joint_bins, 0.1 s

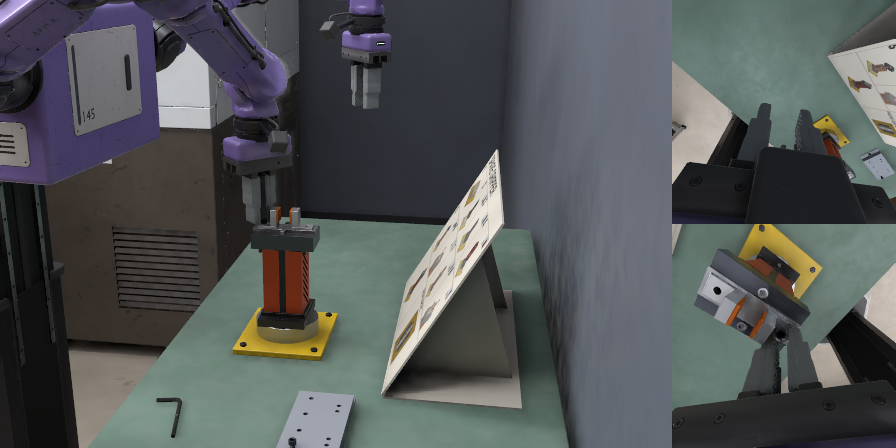R joints 125 9 56 113 99 65 104, 374 10 203, 1 0 -100, -60 -80 0, 13. L joints 147 65 40 109 78 106 -134, 459 338 331, 0 0 -100, 72 -69 0, 28. Torso joints 824. Base. Camera 838 -1147 593, -27 91 -31, 96 28 0

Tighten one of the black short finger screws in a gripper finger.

127 130 129 129 126 131 90 36 128 128 128 128 128 128 128 76 128 128 128 128
